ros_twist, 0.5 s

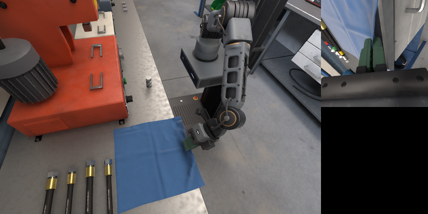R 365 532 31, 65 0 -76, -76 0 -65, 2. Camera 525 728 578, -15 -58 -80, -97 24 1

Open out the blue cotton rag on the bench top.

twist: {linear: {x: 0.028, y: -0.001, z: 0.001}, angular: {x: -0.01, y: 0.67, z: 0.01}}
gripper: {position: 0.000}
